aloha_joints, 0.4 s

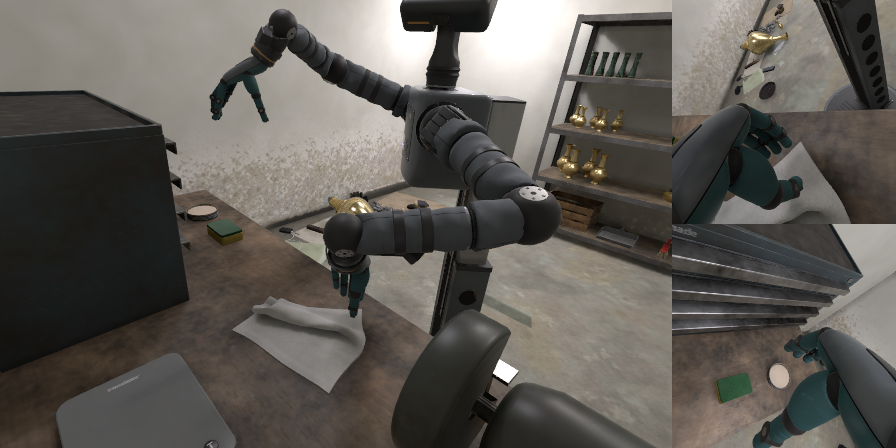R joints 110 6 -78 71 -110 94 -118, 523 41 336, 0 0 -100, 100 0 0, 96, tips 15 -12 123, 21 106 124, 4 106 125, -13 107 122, -28 104 102. L joints -55 70 45 107 112 -86 -99, 228 352 51, 0 -1 -100, 13 99 -1, 36, tips 15 -21 124, 21 -72 126, 4 -73 126, -12 -73 122, -28 -75 109. Torso joints 786. Camera 256 919 478, 3 -91 -42, -100 -5 4
[-0.967, 1.215, 0.781, 1.867, 1.963, -1.509, -1.727, 0.38, 0.015, -0.021, 0.124, 0.021, -0.072, 0.126, 0.004, -0.073, 0.126, -0.012, -0.073, 0.122, -0.028, -0.075, 0.109, 1.918, 0.102, -1.355, 1.232, -1.913, 1.638, -2.056, 1.00, 0.015, -0.012, 0.123, 0.021, 0.106, 0.124, 0.004, 0.106, 0.125, -0.013, 0.107, 0.122, -0.028, 0.104, 0.102, 0.786]

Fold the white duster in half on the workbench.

[-0.824, 1.216, 0.559, 1.810, 1.906, -1.468, -1.809, 0.38, 0.015, -0.022, 0.124, 0.021, -0.072, 0.126, 0.004, -0.072, 0.126, -0.012, -0.073, 0.122, -0.027, -0.074, 0.109, 1.919, 0.103, -1.354, 1.233, -1.912, 1.639, -2.056, 1.00, 0.015, -0.012, 0.123, 0.021, 0.106, 0.124, 0.004, 0.106, 0.125, -0.013, 0.107, 0.122, -0.028, 0.104, 0.102, 0.785]
